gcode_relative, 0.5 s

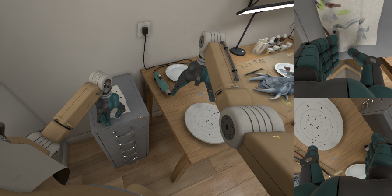R 639 25 164, 0 0 -100, 0 100 0, 156, tips 0 -96 181, 43 93 184, 14 93 184, -14 93 184, -43 93 184. L 414 401 17, -1 1 -100, 64 -76 -1, 28, tips 0 28 179, 43 -26 183, 14 -26 183, -14 -26 183, -43 -26 183. Camera 94 36 678, 60 27 -75, 42 -91 0

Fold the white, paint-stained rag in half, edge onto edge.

T2 G91 G1 X-2.6 Y3.5 Z0.3 A0.0 B0.0 C0.0 S0.0
T2 M100 (thumb) 0.0 -25.6 -8.6
T2 M100 (index) 0.0 12.9 -2.6
T2 M100 (middle) 0.0 12.9 -2.6
T2 M100 (ring) 0.0 12.9 -2.6
T2 M100 (little) 0.0 12.9 -2.6
